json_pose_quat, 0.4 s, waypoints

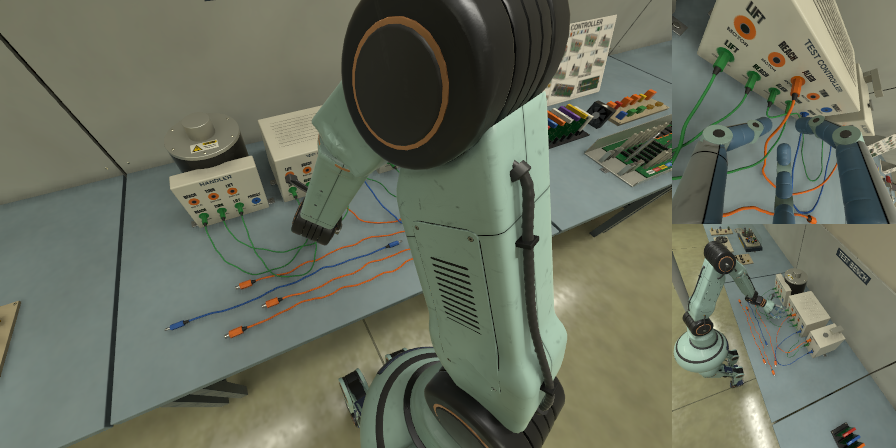R 502 18 137, 75 -37 -55, -15 -90 41, 31, tips 0 -24 146, 20 12 146, -20 12 147. Base. Head -22 55. Camera 39 183 670, 53 -21 -82, -38 -93 0
{"arm": {"position": [0.502, 0.018, 0.137], "rotation": [0.223, 0.880, 0.021, 0.420], "gripper": 0.031, "thumb": [0.000, -0.024, 0.146], "index": [0.020, 0.012, 0.146], "middle": [-0.020, 0.012, 0.147]}, "base": [0.000, 0.000, 0.000], "head": [-0.385, 0.961]}

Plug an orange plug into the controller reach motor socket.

{"arm": {"position": [0.457, -0.056, 0.141], "rotation": [0.302, 0.872, -0.190, 0.335], "index": [0.020, 0.011, 0.146], "middle": [-0.020, 0.011, 0.146]}}
